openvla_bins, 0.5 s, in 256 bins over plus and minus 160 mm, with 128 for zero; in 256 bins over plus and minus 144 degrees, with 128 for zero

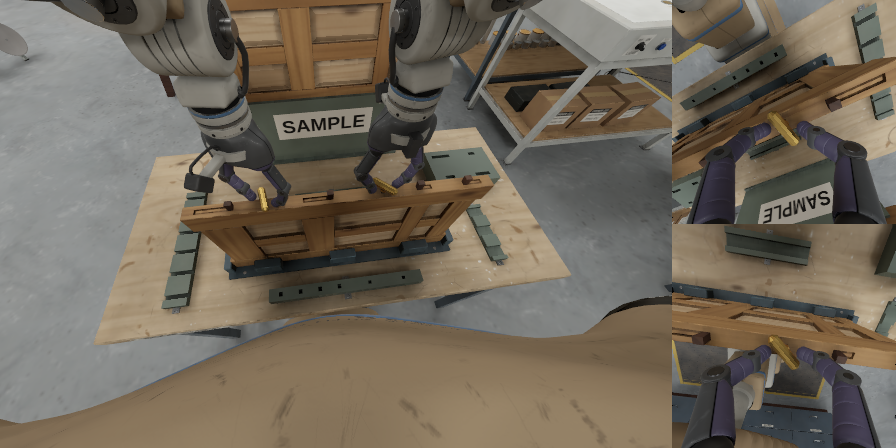R 88 -71 403, -1 48 88, 97 -21 12, 29, tips 0 -23 146, 0 23 146. L -128 -46 390, 0 49 87, -96 -25 13, 29, tips 0 23 146, 0 -23 146. Base. Camera 609, 0 -48 -88

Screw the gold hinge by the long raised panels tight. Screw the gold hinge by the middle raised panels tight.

128 128 128 127 155 177 2 128 132 127 128 124 127 128 128 128 128 155 177 0 128 124 128 128 132 128 128 128 128
